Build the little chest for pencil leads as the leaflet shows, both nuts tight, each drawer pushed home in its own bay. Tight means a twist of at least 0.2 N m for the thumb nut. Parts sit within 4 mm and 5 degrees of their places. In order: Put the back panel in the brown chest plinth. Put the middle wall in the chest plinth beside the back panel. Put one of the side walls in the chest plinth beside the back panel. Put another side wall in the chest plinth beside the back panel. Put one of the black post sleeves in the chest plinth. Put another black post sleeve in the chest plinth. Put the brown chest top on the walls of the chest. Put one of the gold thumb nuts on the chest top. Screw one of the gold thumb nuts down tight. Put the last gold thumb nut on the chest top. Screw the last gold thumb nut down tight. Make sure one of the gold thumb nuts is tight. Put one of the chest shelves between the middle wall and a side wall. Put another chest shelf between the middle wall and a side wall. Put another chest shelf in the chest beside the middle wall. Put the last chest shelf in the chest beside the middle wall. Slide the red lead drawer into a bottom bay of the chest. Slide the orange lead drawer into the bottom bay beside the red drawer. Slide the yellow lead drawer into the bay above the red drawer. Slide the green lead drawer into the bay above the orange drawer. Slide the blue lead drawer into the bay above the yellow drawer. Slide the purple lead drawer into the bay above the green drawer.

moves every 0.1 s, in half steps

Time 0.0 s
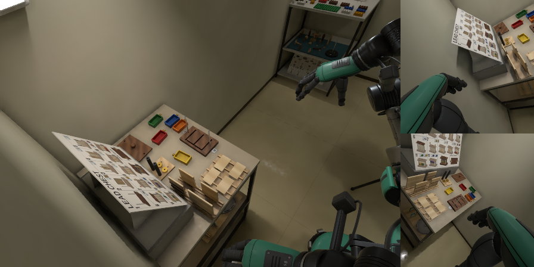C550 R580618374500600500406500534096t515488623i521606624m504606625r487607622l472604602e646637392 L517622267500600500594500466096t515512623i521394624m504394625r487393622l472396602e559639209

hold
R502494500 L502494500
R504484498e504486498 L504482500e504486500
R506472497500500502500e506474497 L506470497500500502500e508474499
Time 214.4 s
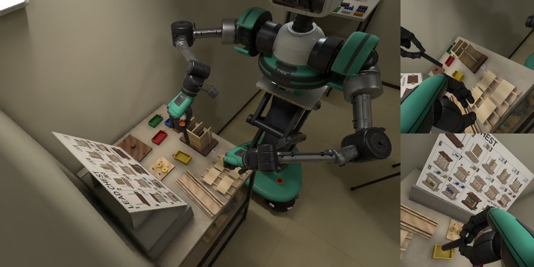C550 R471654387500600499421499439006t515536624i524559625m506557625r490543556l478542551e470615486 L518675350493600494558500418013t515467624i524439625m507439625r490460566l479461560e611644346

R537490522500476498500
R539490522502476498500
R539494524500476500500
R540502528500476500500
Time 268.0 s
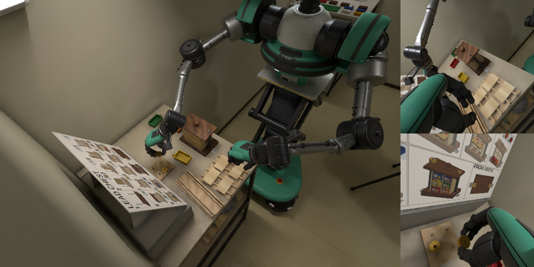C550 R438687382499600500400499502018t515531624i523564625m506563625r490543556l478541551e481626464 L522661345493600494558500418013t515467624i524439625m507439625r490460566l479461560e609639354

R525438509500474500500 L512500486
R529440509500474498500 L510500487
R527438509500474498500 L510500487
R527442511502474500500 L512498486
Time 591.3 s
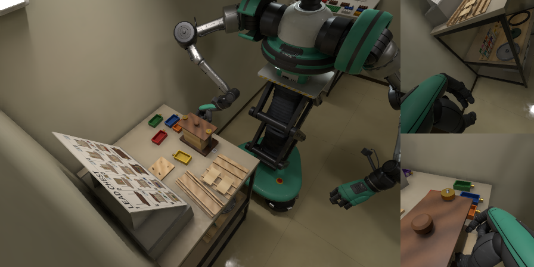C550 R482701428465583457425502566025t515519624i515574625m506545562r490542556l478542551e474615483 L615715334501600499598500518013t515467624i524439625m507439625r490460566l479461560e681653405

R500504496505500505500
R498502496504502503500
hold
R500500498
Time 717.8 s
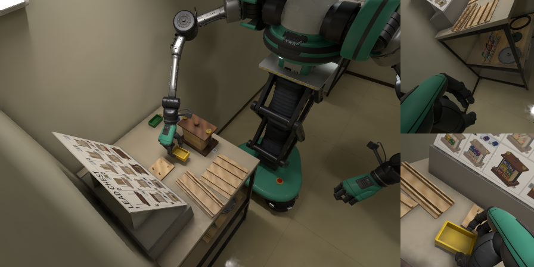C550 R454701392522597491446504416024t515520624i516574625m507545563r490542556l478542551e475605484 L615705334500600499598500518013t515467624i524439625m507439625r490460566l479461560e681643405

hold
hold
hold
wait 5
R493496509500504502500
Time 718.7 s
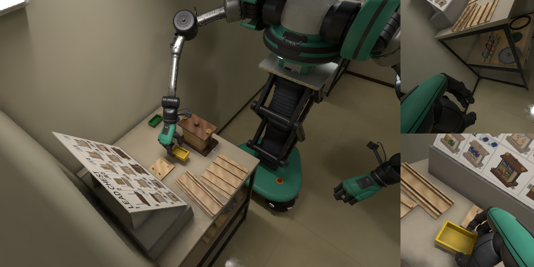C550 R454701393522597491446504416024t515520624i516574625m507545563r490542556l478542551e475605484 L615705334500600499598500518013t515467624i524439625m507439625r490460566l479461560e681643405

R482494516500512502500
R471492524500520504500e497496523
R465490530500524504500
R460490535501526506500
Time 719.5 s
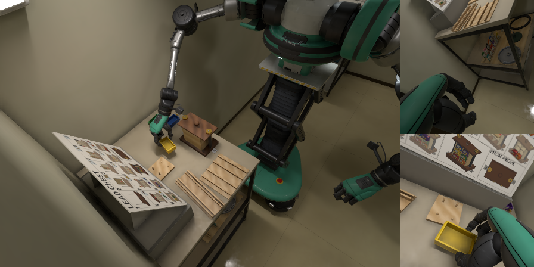C550 R440697405512598486420501440024t515520624i516574625m507545563r490542556l478542551e475605495 L615705334500600499598500518013t515467624i524439625m507439625r490460566l479461560e681643405

R486494534498528502500
R492496533498528500500
R494498531498530500500
R496500533500530500500
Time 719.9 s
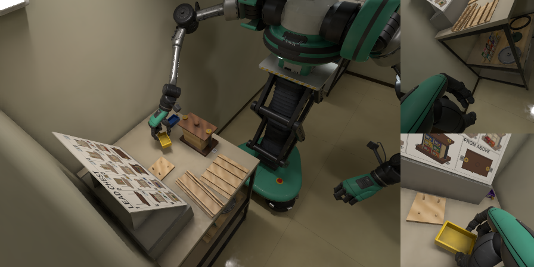C550 R437696412507598482409499459024t515520624i516574625m507545563r490542556l478542551e475606501 L615705334500600499598500518013t515467624i524439625m507439625r490460566l479461560e681643405

R496500533500530500500
R496500535498530498500
R498498532498528498500
R498498532500528500500
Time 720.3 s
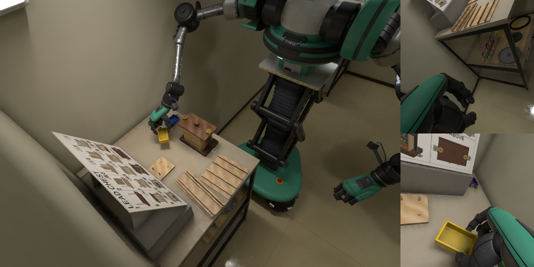C550 R436696419504598480402499481024t515520624i516574625m507545563r490542556l478542551e476606506 L615705334500600499598500518013t515467624i524439625m507439625r490460566l479461560e681643405

R498498532500530500500
R502498536498530498500e501494512
R510498537498528498500
R521498540498528500500
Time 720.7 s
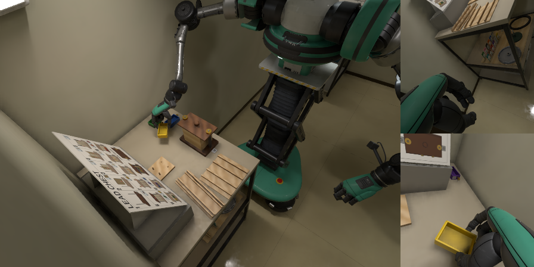C550 R436696426500598478400500500024t515520624i516574625m507545563r490542556l478542551e477606509 L615705334500600499598500518013t515467624i524439625m507439625r490460566l479461560e681643405

R529502545498530498500
R538500546498530498500
R540498548498530498500
R542500549498528498500
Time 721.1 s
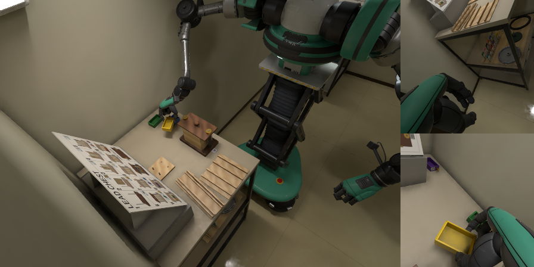C550 R444696437495597477403501525024t515520624i516574625m507545563r490542556l478542551e478606515 L615705334500600499598500518013t515467624i524439625m507439625r490460566l479461560e681643405

R542502549498528496500
R542504549498530496500
R542504547498528498500
R544502545498524498500
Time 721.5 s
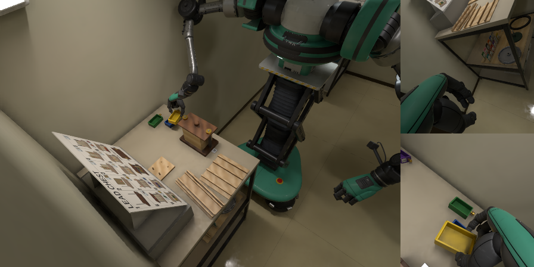C550 R453696448491597476411503546024t515520624i516574625m507545563r490542556l478542551e480605520 L615705334500600499598500518013t515467624i524439625m507439625r490460566l479461560e681643405

R547500541498522498500
R552500530498516498500
R555500524500508498500
R558498515
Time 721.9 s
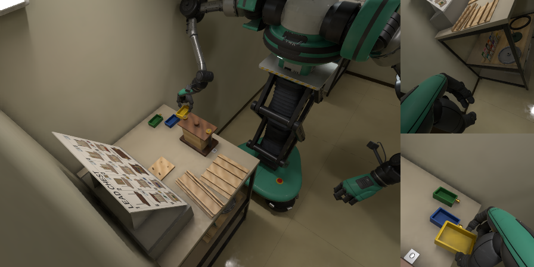C550 R464696455489596475417505556024t515520624i516574625m507545563r490542556l478542551e482605524 L615705334500600499598500518013t515467624i524439625m507439625r490460566l479461560e681643405

R561498507
R558498495
R552500484e488512469
R549502470
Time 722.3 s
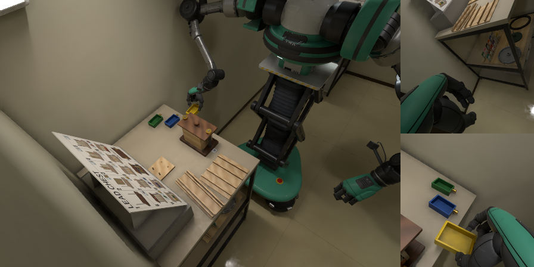C550 R477696455489596476417505556024t515520624i516574625m507545563r490542556l478542551e481607521 L615705334500600499598500518013t515467624i524439625m507439625r490460566l479461560e681643405

R546502460
R545500458
R548500460
R549500458
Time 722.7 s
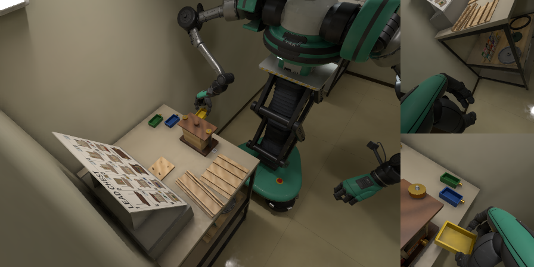C550 R487696446489596476417505556024t515520624i516574625m507545563r490542556l478542551e478613510 L615705334500600499598500518013t515467624i524439625m507439625r490460566l479461560e681643405

R547500456
R545500454
R541502453e502518431
R531502458e500502434
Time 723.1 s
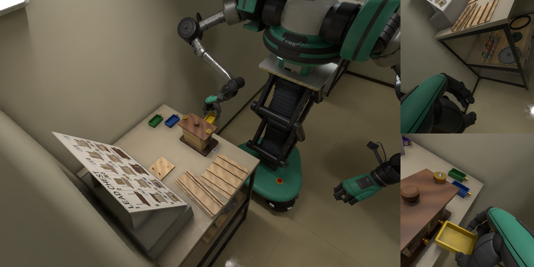C550 R497696436489596476417505556024t515520624i516574625m507545563r490542556l478542551e478618496 L615705334500600499598500518013t515467624i524439625m507439625r490460566l479461560e681643405

R518500466e497492444
R507500475
R500500480e499492474
R497500488
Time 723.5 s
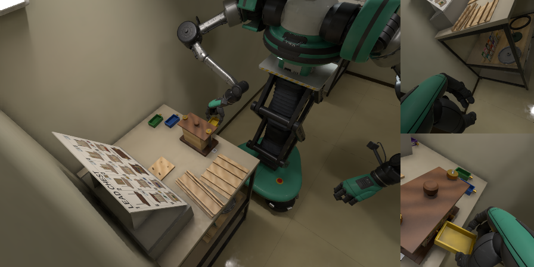C550 R499697430489596476417505556024t515520624i516574625m507545563r490542556l478542551e478617486 L615705334500600499598500518013t515467624i524439625m507439625r490460566l479461560e681643405

hold
hold
hold
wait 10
R502498500498502502500
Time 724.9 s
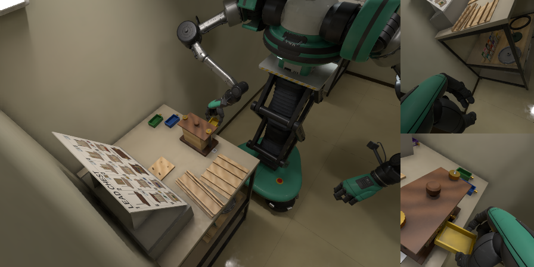C550 R499697429489596476417505556024t515520624i516574625m507545563r490542556l478542551e478617486 L615705334500600499598500518013t515467624i524439625m507439625r490460566l479461560e681643405

R502498498496502502500
R500498496
R498498496
R496498497
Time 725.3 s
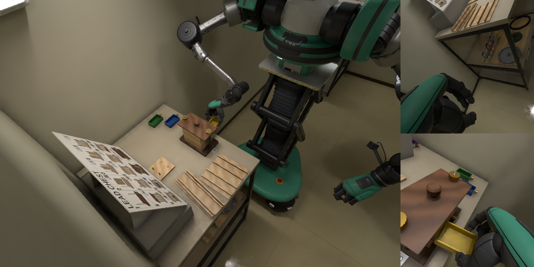C550 R499697429488596474418505556024t515520624i516574625m507545563r490542556l478542551e478617486 L615705334500600499598500518013t515467624i524439625m507439625r490460566l479461560e681643405

R496500497
R496500497
R498500496
R498500498
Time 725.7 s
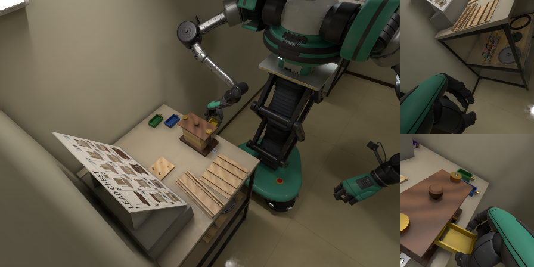C550 R498697428488596474418505556024t515520624i516574625m507545563r490542556l478542551e478617485 L615705334500600499598500518013t515467624i524439625m507439625r490460566l479461560e681643405

R496500500
R496498502
hold
R498498500
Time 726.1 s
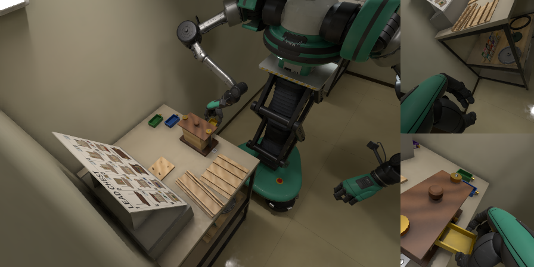C550 R497697428488596474418505556024t515520624i516574625m507545563r490542556l478542551e478616486 L615705334500600499598500518013t515467624i524439625m507439625r490460566l479461560e681643405

R498500498
R498500496500502500500
R497500494500504500500
R497498492500506500500
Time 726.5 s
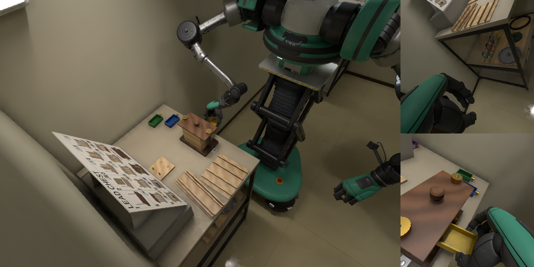C550 R497697427488596475418505558024t515520624i516574625m507545563r490542556l478542551e478617485 L615705334500600499598500518013t515467624i524439625m507439625r490460566l479461560e681643405

R497498490500508500500
R499500490500510500500
R499500490500510500500
R499500494500506500500t504523494r500501499e501496488
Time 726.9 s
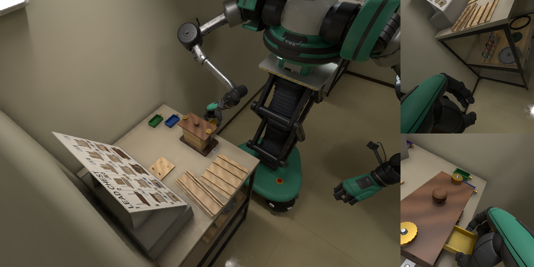C550 R496697425486596476422505563024t515520624i516574625m507545563r490542556l478542551e479618483 L615705334500600499598500518013t515467624i524439625m507439625r490460566l479461560e681643405

R500498496
hold
hold
R498500500
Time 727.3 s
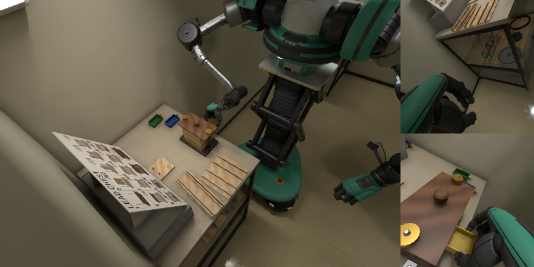C550 R496696424486596476423505564024t516520624i516574625m507545563r490543556l478542551e479617481 L615705334500600499598500518013t515467624i524439625m507439625r490460566l479461560e681643405

hold
R500500500500502500500
hold
hold
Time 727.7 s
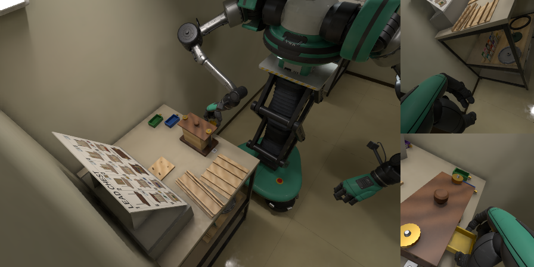C550 R496697424486596476423505564024t516520624i516574625m507545563r490543556l478542551e479617481 L615705334500600499598500518013t515467624i524439625m507439625r490460566l479461560e681643405

hold
hold
Rt501523494
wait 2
R498500498
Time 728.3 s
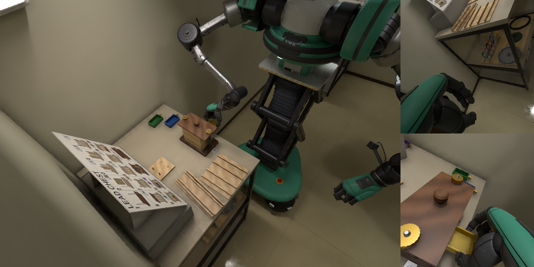C550 R496697424486596476423505564024t515520624i516574625m507545563r490543556l478542551e479617481 L615705334500600499598500518013t515467624i524439625m507439625r490460566l479461560e681643405

R495500495498502500500
R495500491
R495500491500502500500
R493500491500502500500
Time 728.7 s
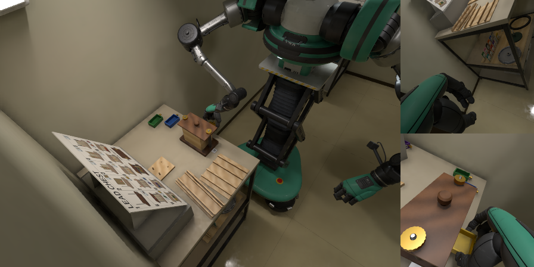C550 R495697423485596476424505565024t515520624i516574625m507545563r490543556l478542551e479617480 L615705334500600499598500518013t515467624i524439625m507439625r490460566l479461560e681643405

R493500489
R493500489498500500500
R493500491
R495500493498500502500
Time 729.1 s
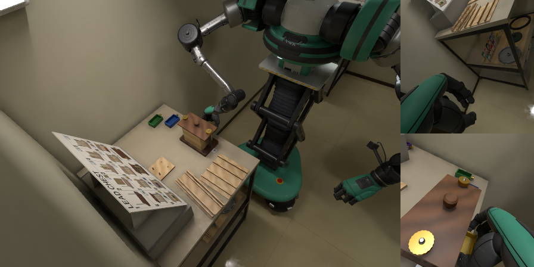C550 R493697420485596475425505566024t515520624i516574625m507545563r490543556l478542551e479617480 L615705334500600499598500518013t515467624i524439625m507439625r490460566l479461560e681643405

R495500493
R497500494
R498498496
hold
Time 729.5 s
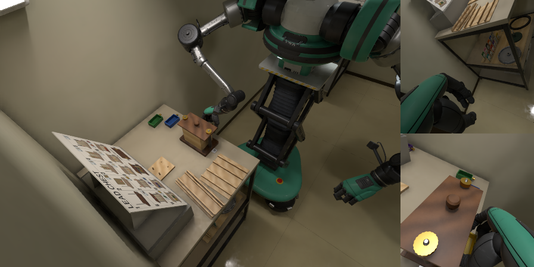C550 R493697419484595474425505565024t515521624i516574625m507545563r490543556l478542551e479617479 L615705334500600499598500518013t515467624i524439625m507439625r490460566l479461560e681643405

hold
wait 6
Rt501514497i501486497
Rt500502500i500498500
Rt500499500i500501500
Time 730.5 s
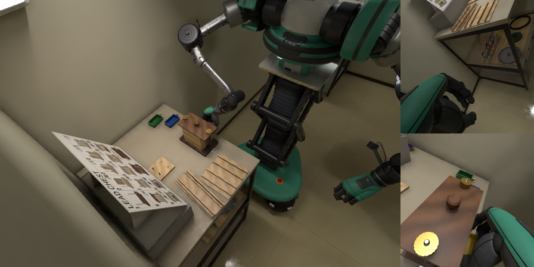C550 R493697419484595474425505565025t515520624i515575625m507545563r490543556l478542551e479617479 L615705334500600499598500518013t515467624i524439625m507439625r490460566l479461560e681643405

Rt500499500i500501500
Rt500498500i500501500
R500500500t500498500i500502500
Rt500494500i500505500m500499503r500499502l500499502
Rt500495500m500499506r500499504l500499503
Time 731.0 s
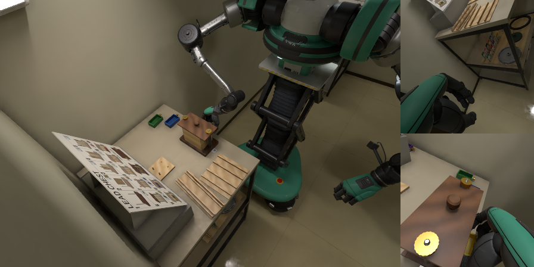C550 R493697419484595474425505565030t515516624i515578625m507545563r490542556l478541551e479617479 L615705334500600499598500518013t515467624i524439625m507439625r490460566l479461560e681643405

Rt500497500i500502500m500500507r500497505l501497504
Rm500500506r500499506l501499505
Rm500500506
Rr500500504l500500503
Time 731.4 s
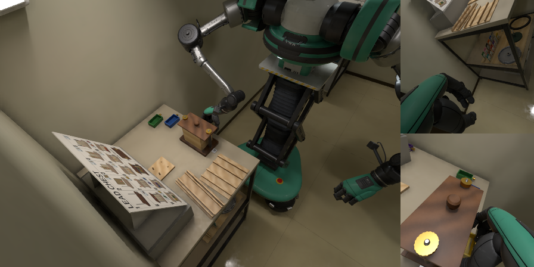C550 R493697419484595474425505565034t515513624i515581625m507544572r490540563l479539557e479617479 L615705334500600499598500518013t515467624i524439625m507439625r490460566l479461560e681643405

hold
Rr500500502l500500502
hold
R502500502498500500500r500500501
R505500505496500502500
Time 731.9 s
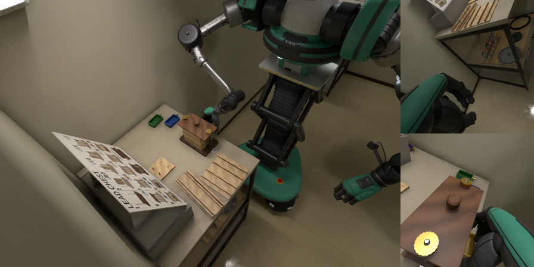C550 R493697419484595474425505565034t515513624i515581625m507544574r490540566l478539559e479617479 L615705334500600499598500518013t515467624i524439625m507439625r490460566l479461560e681643405

R509500511497500506500e500498496
R512500517495502509500
R514502518493502511500e501496494
R517502522493500511500
